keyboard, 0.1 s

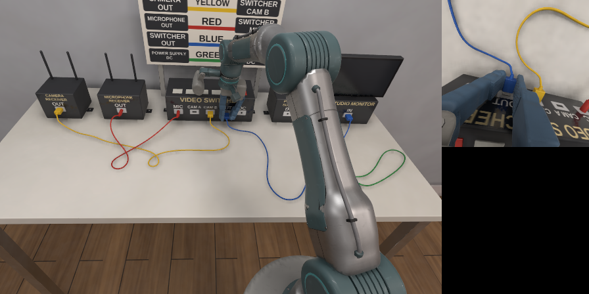R 43 590 806, -6 100 1, -100 -6 -4, 19. Base. Camera 637, 4 68 73, 100 -5 0

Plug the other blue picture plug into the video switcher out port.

> w1 x19
